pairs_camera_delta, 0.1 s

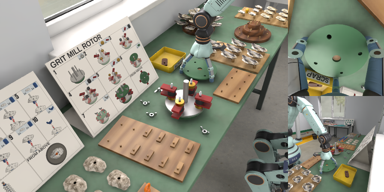R 253 -115 1177, 6 76 64, -53 57 -63, 142, tips 0 -79 146, 71 40 145, -71 40 146. Base. Camera 1441, -6 -76 -65

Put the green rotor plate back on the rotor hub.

position x=+0 y=-4 z=-3 rotation rx=-0.1 ry=+0.0 rz=+0.0 grip=-12 thumb thumb_x=+0 thumb_y=+29 thumb_z=+5 index index_x=-45 index_y=-24 index_z=+5 middle middle_x=+44 middle_y=-24 middle_z=+5 | base forward=+0 left=+0 turn_left=+0.0
